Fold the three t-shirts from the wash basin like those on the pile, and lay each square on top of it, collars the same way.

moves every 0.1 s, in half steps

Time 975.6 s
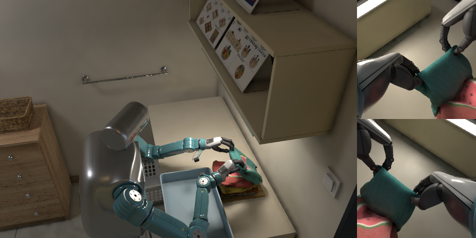C537 R567795539576550542544414524006t516540622i522560625m504561625e505797441 L561795571586550491450586505003t517459622i522441624m504441624e445821598

R478516500498500505500 L480514497500500504500
R480514497498500505500e498502494 L480516497500500504500
R480514497 L481516497500500504500
R481512497499500503500 L481514497
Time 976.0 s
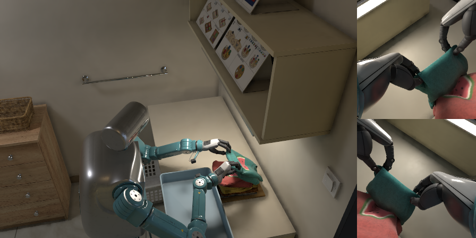C537 R562799538574553541547415525006t516540622i522560625m504561625e504798440 L556798571584553491447585505003t517459622i522441624m504441624e441823598

R483514496497500503500 L481512497501500504500
R484514498497500503500 L483512496501500504500
R484514498499500503500 L483514496500500504500
R484514498500500504500 L484514498500500504500
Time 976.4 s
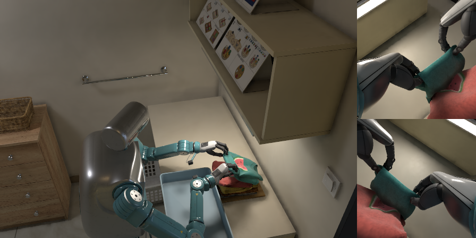C537 R559802538573556540549417527006t516539622i521560625m504561625e503800439 L552801570583555491445583505003t517459622i522441624m504441624e437824598

R484514498 L484512498
R484514498497500503500 L486514497501502504500e487500510
R484514498497500503500m501494498 L486514497
R486512497 L483514496500500504500
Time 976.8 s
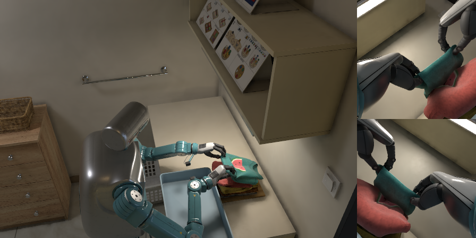C537 R556805537571558540551419528006t516539622i521560625m504561624e502801438 L549804570581557491443582506003t517459622i522441624m504441624e434824599

R486512497499500503500e499500496 L483512496
R484512498499500503500m500495498 L483512496501500502500
R484512498499500503500t501514495 L484512498501500504500i499510497
R484514498497500503500 L487512499
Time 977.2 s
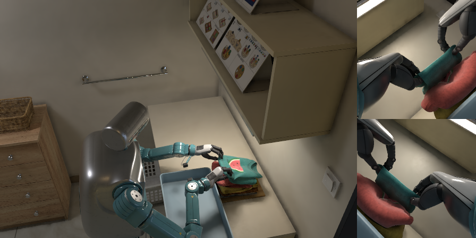C537 R553807537570559539552420528006t516539623i521560625m504560624e501802437 L546807569580559491441581506003t517459622i521441624m504441624e430825598

R486512497 L486510497500500504500
R486512497499500503500 L486512497i499511496m500505498
R486510497499500503500i499489496 L486510497
R488510498499500503500 L487510499501500502500t500487495
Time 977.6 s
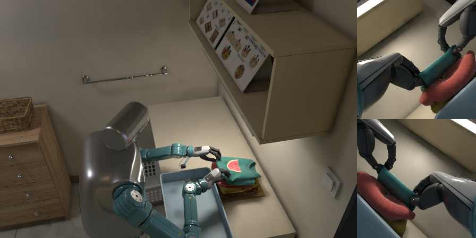C537 R549810536569561538554421529006t516539623i521559625m504560624e499803437 L543809568579561491440580506003t517459622i521441625m504441624e427826598

R493506499 L491506499
hold
R500500500
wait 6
R496500500 L496502500
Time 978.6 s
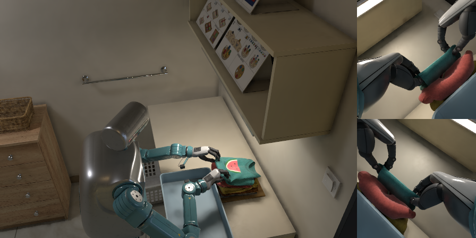C537 R549810536569562538554421529006t516539623i521559625m504560624e499804437 L542810568579561491439579506003t517459623i521441625m504442624e426826598

R491500499 L493504499
R488502498 L491502499
R488502498 L491502499
R490502497 L493502499501500502500
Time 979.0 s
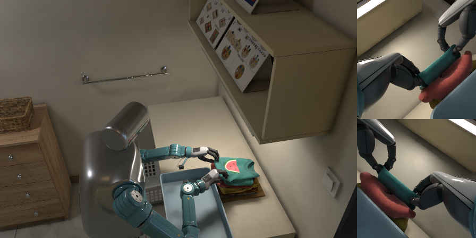C537 R547810536569562538554421529006t516539623i521559625m504560624e498805436 L541810568579561491439579506003t517459623i521441625m504442624e424826597

R491502499 L493502499
R491502499 L491502499
R491502499 L491504499
hold
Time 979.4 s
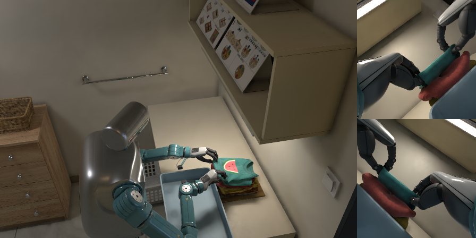C537 R545811536569562538554421529006t516539623i521559625m504560624e497805436 L539811568578562491439579507003t517459623i521441625m504442624e423826597

L497500499
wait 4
Rt501510496i499492497m500497498 Lt500491496i500507497m500502499
Rt500498500i500501500m500503500 Lt499504500i500498500m500495501
Rt500486502i500510501m500509501 Lt499515502i500490501m500489501
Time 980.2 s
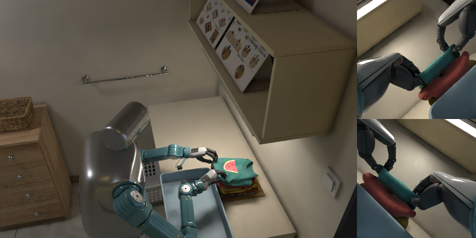C537 R545811536569562538554421529007t516538623i521560625m504561624e497805436 L539811568578562492439579507004t516460623i521441624m504440624e423826597

Rt500484501i500512501m500510501 Lt499518502i500488501m500488501
Rt500484501i500511501m500509501 Lt499516501i500489500
Rt500493500i500505500m500504500 Lt500508500i500495500
Ri500501500m500501500 Lt500502500m500499500
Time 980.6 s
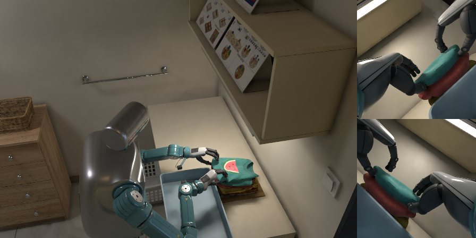C537 R545811536569562538554421529035t515521624i521572626m504572625e497805436 L539811568578562491439579507035t515478624i521428625m504428625e423826597

hold
hold
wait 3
R485496495e500496496 L487496499
R473490492 L473492498
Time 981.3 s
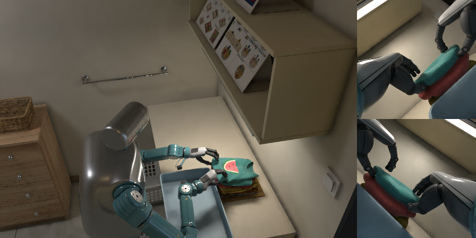C537 R544811535569562538554421529035t515522624i521572626m504572625e497805436 L538811568578562491438579507034t515478624i521428625m504429625e422826597

R468486489 L468486496
R472488490 L471486497
R478484487498500501500 L474482500
R481478486497500503500 L477478503499500503500e492494518
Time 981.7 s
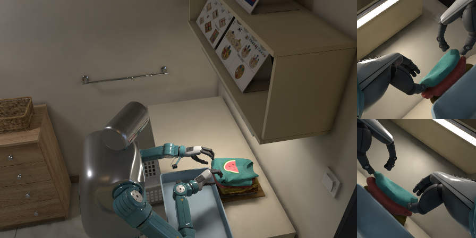C537 R538808533569562538554422530035t515522624i521572626m504572625e496805434 L531808567578562492439579507034t515478624i521428625m504429625e417826598

R486474482 L481474506500500504500
R489474483497500503500 L482472509500500506500
R491474482497500503500 L485472510
R494474479498500505500 L486474512501500504500
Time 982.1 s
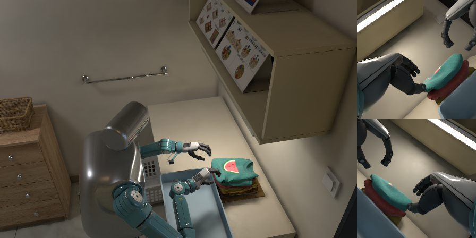C537 R535802529567564537556424531035t515522624i521572626m504572625e497803431 L527802569576564491436577507034t515478624i521428625m504429625e418824603

R498478475498500505500e511478478 L491480515500500506500
R502484473498498505500 L495484515500502506500
R506488472496496506500 L498486516501504504500
R509488468496496506500 L499488518501504504500
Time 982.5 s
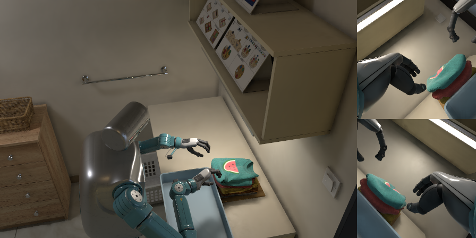C537 R535799524564568536559427534035t515522624i521572626m504572625e499799426 L526798572574567491433574508034t515478624i521428625m504429625e420821609

R509488468496496506500 L499488518500502504500
R509490468496498506500 L498488516500502506500
R509490468498498505500 L499488518502504506500
R509490468498496505500 L499488520501504504500
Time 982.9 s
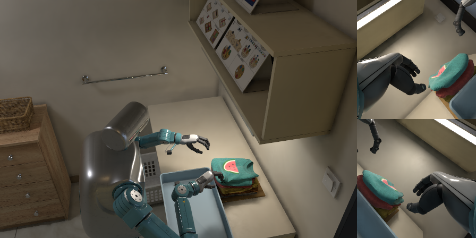C537 R537797517560571536561430537035t515522624i521572626m504572625e498794418 L525796575571570490431572510034t515478624i521428625m504429625e421817616

R509490468496496506500 L501490519500504504500
R508490473496498506500 L500490517500502504500
R506494483 L500492511
hold
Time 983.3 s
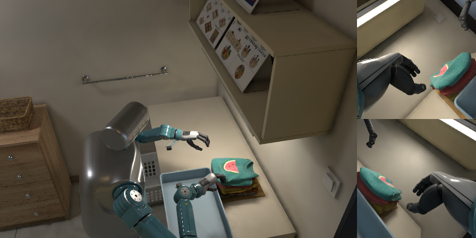C537 R538795511557574535563433539035t515522624i521572626m504572625e497789412 L525794579569572489429570511034t515478624i521428625m504429625e422813621

hold
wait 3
R501502502500498500500 L502502499
Re503492497
hold
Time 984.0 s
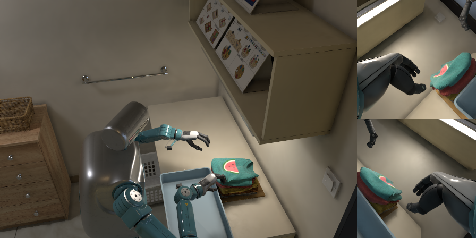C537 R538795512557574536563433540035t515522624i521572626m504572625e497788411 L526794579569572489429570511034t515478624i521428625m504429625e422813621

hold
hold
R498504473493490505500 L492506497503514507500t500501500
R494506448489478511500t500499500i500501500m500501500 L484512493508524514500i500499500m500499500
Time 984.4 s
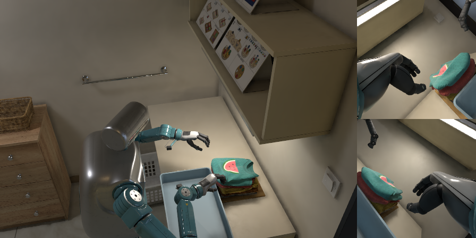C537 R538796510555576536562435543035t515522624i521572626m504572625e496786409 L525795578567573487428568514034t515478624i521428625m504429625e422811623

R492506437487472512500 L479512491509528518500
R489506435487470512500m500502500 L479512491507530519500t500502500m500498500
R491508435488470513500i500501500m500501500 L481512495507530519500i500499500m500499500
R492508437486472514500t500499500i500501500m500501500 L481512495507528519500i500499500m500499500
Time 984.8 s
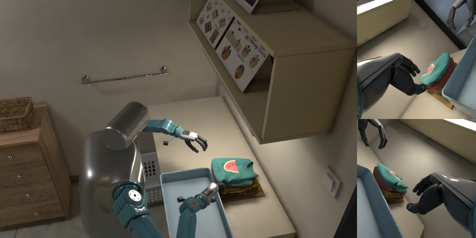C537 R536798497540583538557444561037t515521624i521573626m504573625e485770392 L520798576553582479425557534037t515479624i521427625m504427625e421796635

R491506441487474512500 L483510494507526517500
R494504447489476511500 L483510496506526515500
R496504452491478510500t500499500i500501500m500501500 L483512496506524515500t500501500i500499500m500499500
R495504457491478510500 L485512495506522515500
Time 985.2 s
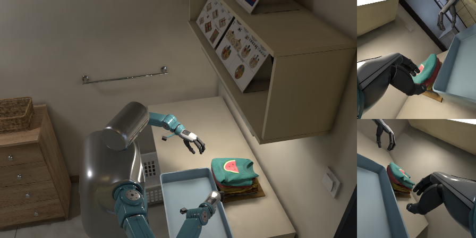C537 R534799485527589537549454574038t515520624i521574626m504574625e476760386 L516800575540588475427547550038t515480624i521427625m504426625e423786641

R494504459491478510500t500499500m500501500 L485512495507522512500i500499500m500499500
R490510459489476509500t500499500 L484514492509524511500t500501500
R484516455483474507500t500499500i500501500 L480518489513528512500i500499500m500499500
R479522454483472505500 L480520487515530509500
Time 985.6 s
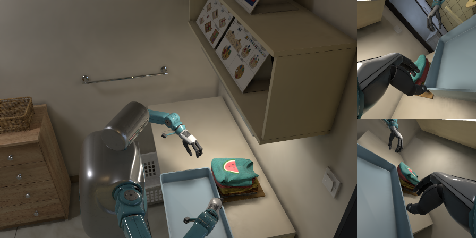C537 R532801476516593533538463585040t515519624i521574626m504575625e471758384 L512804573527593476434537565040t515481624i521426625m504425625e426784642

R478526455482472503500t500499500m500501500 L478522487515530509500t500501500
R478528457482472503500 L478522487515530509500
R480528456483472505500t500499500 L480522487515530511500t500501500
R479528454483472505500 L480522487515530511500
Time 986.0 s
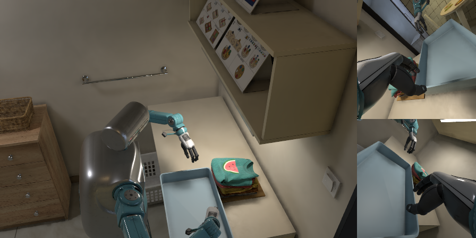C537 R527807466508597523521475595041t515519624i521575626m504575625e469757383 L507808571516597481448525582041t515481624i521425625m504425625e432785640

R479526454482474503500t500499500i500501500m500501500 L480524487516530508500t500501500i500499500m500499500
R478526457482474503500 L480524487516530508500
R478528457483474505500t500499500 L480522487515530509500
R481528458483472505500 L480522487515530511500
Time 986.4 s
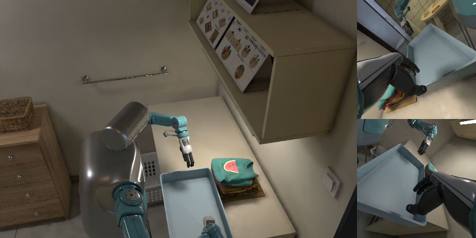C537 R522812456502599512502488599043t515518624i521576626m504576626e469757383 L502813569507599489466512593043t515482624i521424625m504424626e438787638

R481528463482472503500 L481524486517528510500
R483532468484478502500 L484528487514524507500
R487534473487482501500 L485530489510518504500
R491524484491490499500 L489520494507510501500
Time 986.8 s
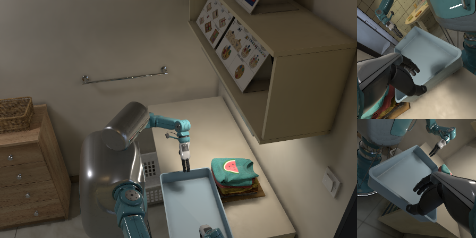C537 R518819449500600502486498599043t515518624i521576626m504576626e470758383 L498819566500600499482501598043t515482624i521424625m504424626e444789635

R496510495496496500500 L495508498
hold
hold
R502510499m500499500 L500512500
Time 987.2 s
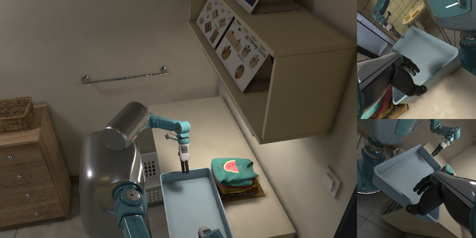C537 R518820448500600500484500599043t515518624i521576626m504576626e470758383 L498820566500600500484500599043t515482624i521424625m504424626e444790634

R502520499t500501500i500499500 L500524500t500499500i500501500m500501500
R499526498 L500528500
R499526498t500502500i500498500m500498500 L501528502
R501526497t500504500i500497500 L501528502t501496500i500503500m500502500
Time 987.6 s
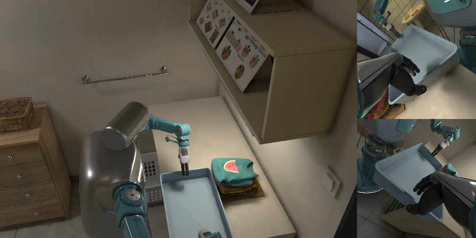C537 R518825448500600500484500599042t515518624i521575626m504575625e471759384 L498825566500600500484500599042t515481624i521425625m504425625e443791634

R502526499t500502500i500498500 L501526502498498501500t500498500i500502500
R502526499501498497500t500503500i500497500m500498500 L498524501t500496500i500503500
R500524500t500499500i500500499m500499500 L498524501t500501500i500501500
R498516501500500500500i500501500 L500516500t500501500i500499500
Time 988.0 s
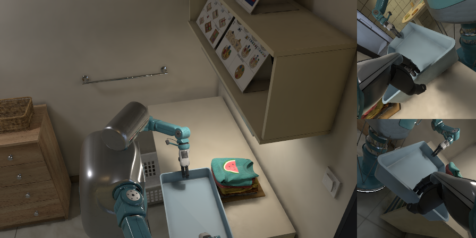C537 R518830448501600500483500599036t515521624i521572625m504573625e472760384 L498831566500600499483500599036t515478624i521428625m504426625e441793634

R500506500t500499500 Li500499500
hold
hold
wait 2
Rt500505500i500494500m500495500 Lt500495500i500505500m500505500
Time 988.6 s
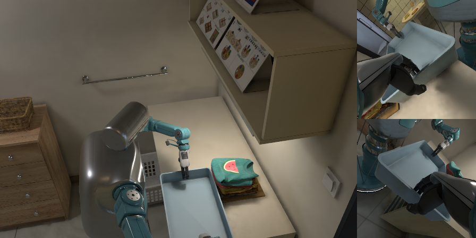C537 R518831448500600500483500599038t515520624i521574626m504573625e472761384 L498832566500600500483500599038t515480624i521427625m504427625e441793633

hold
Ri500494500m500495500 Li500505500m500505500
Rt500504500i500494500m500495500 Lt500496500i500505500m500505500
Rt500504500i500494500m500495500 Lt500496500i500505500m500505500
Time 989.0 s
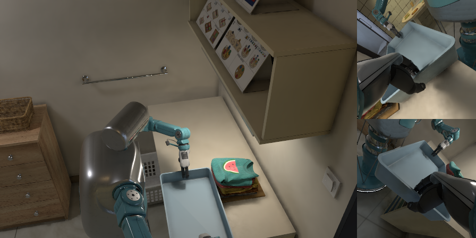C537 R518831448500600500483500599025t515526624i521566626m504566626e472761384 L498832566500600500483500599026t515474624i521434625m504433626e441793633

Rt500504500i500494500m500495500 Lt500496500i500505500m500506500
Rt500504500i500494500m500494500 Lt500496500i500505500m500506500
Rt500504500i500494500m500495500 Lt500496500i500505500m500506500
Rt500504500i500493500m500494500 Lt500496500i500506500m500506500
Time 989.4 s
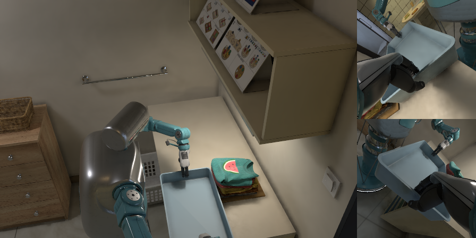C537 R518831448500600500483500599015t515530624i521559626m504560626e472761384 L498832566500600500483500599016t515470624i521439626m504440626e441793633

Rt500504500i500493500m500494500 Lt500496500i500506500m500506500
Rt500504500i500499499m500494500 Lt500496500i500506500m500506500
Rt500505500m500499499 Lt500495500i500506500m500501499
Rt500505500m500500499 Lt500495500i500501499m500500499
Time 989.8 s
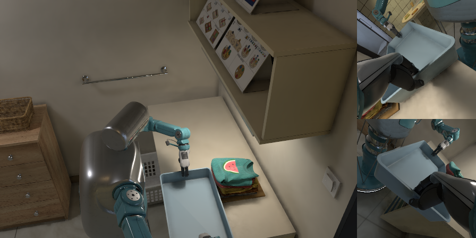C537 R518831448500600500483500599007t516535624i521557626m504557626e472761384 L498831566500600499483501599005t515465624i521445626m504444626e441794633

Rt500505500 Lt500495500i500500499
Rt500505500 Lt500495500
Rt499505500 Lt500495500
Rt500502500 Lt500497499i500503499m500502499
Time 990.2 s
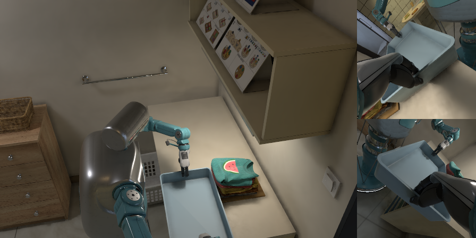C537 R518831448500600500483500599002t515541625i521558625m504557626e472761384 L498832566500600500483500599001t516459625i521443626m504443626e441794633

Rt501508497i499493498m500496498 Lt501486494i499511496m500506497
Rt503521490i499484494m500491496 Lt503473486i498520491m501511495
Rt504533481i498476489m501486493 Lt505466480i498525487m501514493
Rt504533480i498476488m501486493
Rm501486493 Li495524487
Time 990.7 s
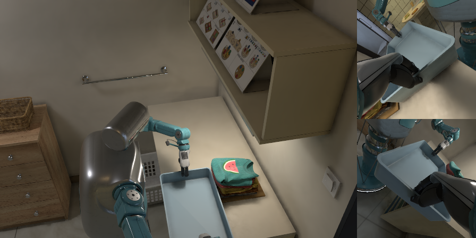C537 R518831448500600500483500599000t516544623i522555625m504556625e472761384 L498832566500600499483500599000t516457623i522445625m504445625e441794633

Li497525487
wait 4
R500496500 L501496502
hold
hold
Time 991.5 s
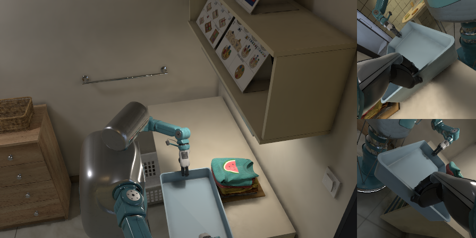C537 R518831448500600500483500599000t516544623i522555625m504556625e472761384 L498831566500600499483501599000t516457623i522445625m504445625e441793633

hold
R492496497 L491496499
R481492497 L482492499
R476488499 L477488503
R476486505 L474486506
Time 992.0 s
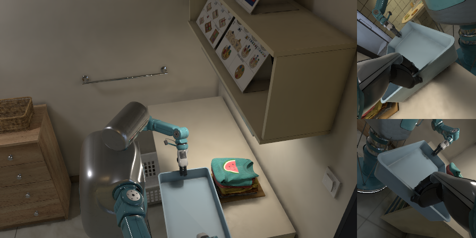C537 R515830448500600500483500599000t516544623i522555625m504556625e469759383 L495830566500600499483501599000t516457623i522445625m504445625e439792635

R477486513t504532481i497476487 L478488515
R480488519 L481488523
R484490524 L485490528
R489492526 L487492531
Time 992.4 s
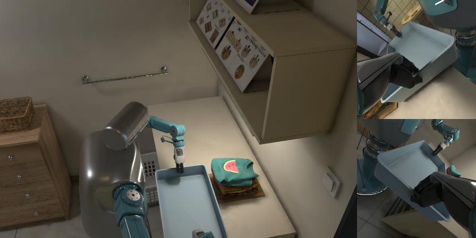C537 R511828451500600500483500599000t516544623i522555625m504556625e468758383 L491828569500600499483501599000t516456623i522445625m504444625e434789638

R490494530 L490496534
R494496533 L491498536
R493498535 L493498537
R493498535 L493496537
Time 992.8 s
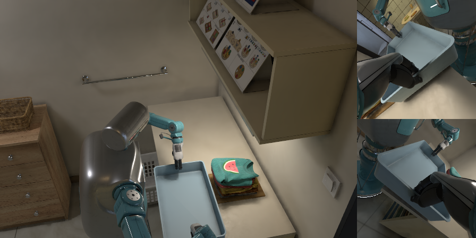C537 R510827457500600500483500599000t516544623i522555625m504556625e471760384 L489827576500600499483501599000t516456623i522445625m504444625e429785641

R493498535 L493498537
R492498533 L493500537
R492500533 L493500537
R493500535 L493500535
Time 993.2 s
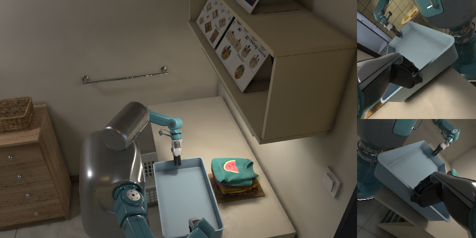C537 R508827465500600500483500599000t516544623i522555625m504556625e475762386 L488827584500600499483501599000t516456623i522445625m504444625e425780643

R493498535 L493498537
R493498535 L493498537
R493498535 L492498538
R494498533 L493498535
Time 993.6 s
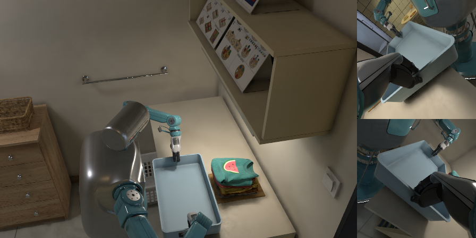C537 R506827472500600500483500599000t516544623i522555625m504556625e480765388 L486827591500600499483501599000t516456623i522445625m504444625e421776645

R497498520 L494498524
Rt504531482m501485492 L497500510
R500500500 L499500503502500499500
Lt505469482i497526486m501514493
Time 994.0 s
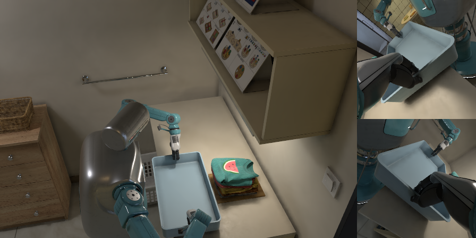C537 R506826476500600500483500599000t516544623i522555625m503556625e482766390 L485827595500600499483501599000t516456623i522445625m504444625e419774645

hold
B500503500
B500511500
B500523500
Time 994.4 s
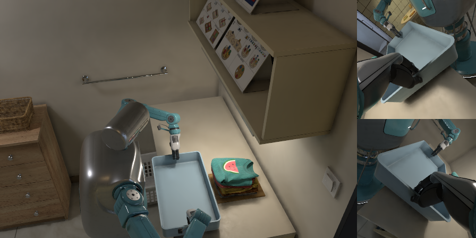C537 R506827477500600500483500599000t516544623i522555625m503555625e481766391 L485827595500600500483500599000t516457623i521445625m504445625e419774647

B501535499
B501545499
B501553499
B501559499
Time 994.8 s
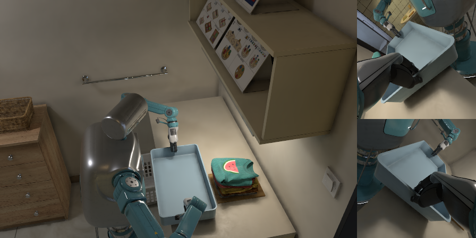C537 R502827496500600500484500599000t516544623i522555625m503555625e478766410 L482827614500600500484500599000t516457623i521445625m504445625e416774665

B501563499
B501564499
B501563499
Rt503531483i497475487 B501559499
